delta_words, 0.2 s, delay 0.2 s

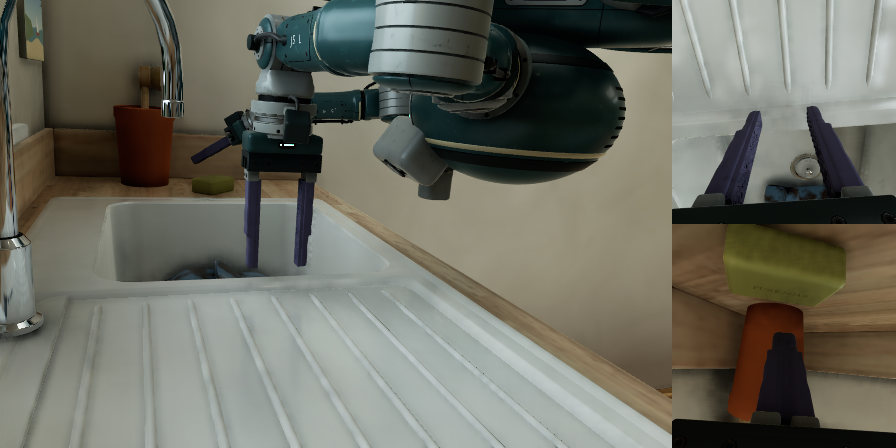R -282 160 1192, -82 54 18, -22 0 -98, 0. L -54 186 611, 0 100 0, -94 0 -33, 45. Camera 395, 2 23 97, 100 -7 0

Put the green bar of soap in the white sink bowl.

R left 2 down 1 away 1 tipaway 1 L right 0 tipaway 0
